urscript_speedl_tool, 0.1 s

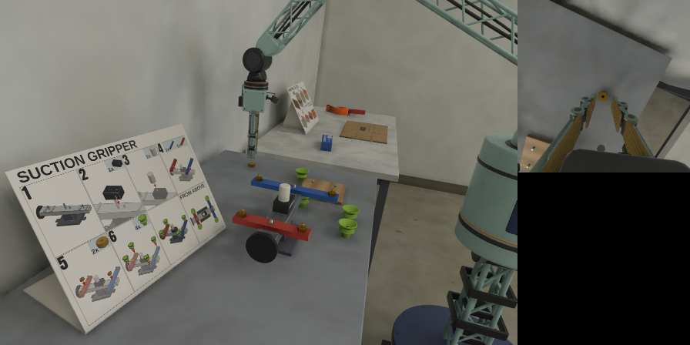R 2 430 1272, 0 100 0, 8 0 100, 41. Base. Camera 500, 2 38 92, 100 -6 0

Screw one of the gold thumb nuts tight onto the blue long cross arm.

speedl(in_tool([-0.002, -0.005, 0.079, 0.00, 0.00, 0.00]), a=5)
rq_move(195)
set_base([0.000, 0.000, 0.00])
